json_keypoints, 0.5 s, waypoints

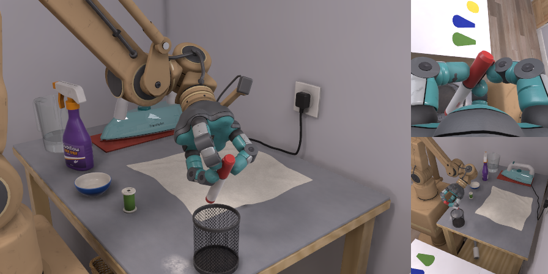R 343 -167 1066, -30 -79 -53, -94 35 1, 22, tips 0 -24 109, 18 11 107, -15 9 109. Camera -31 -618 1355, 57 74 -37, 79 -61 0
{"arm": {"points": [378.4, -71.5, 1130.3, 362.5, -173.9, 1066.4, 323.4, -159.5, 1066.6], "thumb": [0.0, -24.5, 109.0], "index": [18.4, 10.6, 107.4], "middle": [-15.5, 8.9, 109.2]}}

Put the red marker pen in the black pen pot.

{"arm": {"points": [377.7, -76.6, 1125.7, 354.5, -177.9, 1064.2, 328.5, -168.2, 1064.3], "thumb": [0.0, -18.5, 104.0], "index": [16.4, 6.6, 105.8], "middle": [-14.6, 4.0, 106.5]}}
